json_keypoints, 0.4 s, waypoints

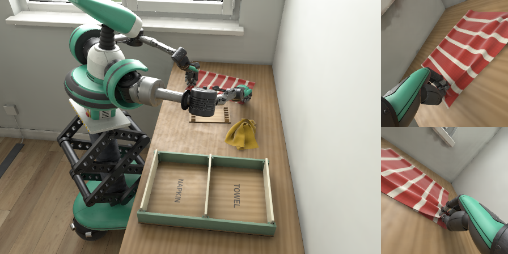R 635 -252 14, 30 17 -94, 82 45 35, 0, tips 16 54 119, 24 59 126, 3 53 124, -12 50 122, -27 53 110. L 500 -3 19, -13 -5 -99, -94 -30 14, 0, tips 12 -54 118, 24 -54 125, 3 -60 126, -13 -52 122, -28 -53 109. Base. Camera -324 -1186 975, 43 62 -66, 82 -57 0
{"right": {"points": [598.4, -272.2, 126.3, 626.7, -256.7, 10.3, 643.1, -247.7, 17.2], "thumb": [16.4, 53.6, 119.3], "index": [24.0, 58.5, 125.8], "middle": [3.1, 52.8, 124.1], "ring": [-12.3, 50.2, 121.8], "little": [-27.2, 53.0, 109.5]}, "left": {"points": [515.6, 2.7, 137.7, 490.3, -5.8, 20.3, 509.2, 0.2, 17.5], "thumb": [12.5, -54.0, 118.3], "index": [24.2, -54.4, 124.9], "middle": [3.3, -60.4, 126.2], "ring": [-12.5, -51.6, 121.7], "little": [-27.6, -53.5, 109.1]}, "base": [0.0, 0.0, 0.000]}

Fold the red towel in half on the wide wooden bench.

{"right": {"points": [596.1, -275.2, 123.7, 622.8, -258.2, 7.5, 638.6, -247.9, 14.3], "thumb": [20.3, 77.6, 103.5], "index": [19.3, 34.9, 114.6], "middle": [4.3, 44.9, 119.9], "ring": [-12.3, 50.6, 121.8], "little": [-27.9, 53.6, 109.5]}, "left": {"points": [492.9, -6.5, 135.9, 467.3, -17.4, 18.7, 485.7, -10.0, 15.7], "thumb": [19.6, -76.8, 103.1], "index": [19.6, -36.1, 115.3], "middle": [4.6, -46.9, 119.9]}}
